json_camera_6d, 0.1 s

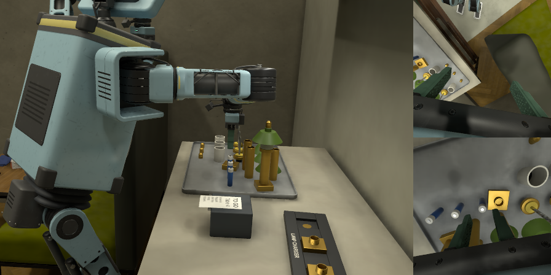R 87 23 1532, -4 96 28, 4 -28 96, 39. L -252 -312 1646, -4 96 28, -64 -24 73, 110. Base. Camera 1382, 4 -96 -28
{"right": {"position": [0.087, 0.023, 1.532], "rotation": [-0.998, -0.048, 0.031, 0.043, -0.279, 0.959], "gripper": 0.039}, "left": {"position": [-0.252, -0.312, 1.646], "rotation": [-0.772, 0.150, -0.618, -0.635, -0.239, 0.735], "gripper": 0.110}, "base": [0.000, 0.000, 0.000]}

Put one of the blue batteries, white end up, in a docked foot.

{"right": {"position": [0.087, 0.023, 1.532], "rotation": [-0.998, -0.048, 0.031, 0.043, -0.279, 0.959], "gripper": 0.042}, "left": {"position": [-0.252, -0.312, 1.646], "rotation": [-0.772, 0.150, -0.618, -0.635, -0.239, 0.735], "gripper": 0.110}, "base": [0.000, 0.000, 0.000]}
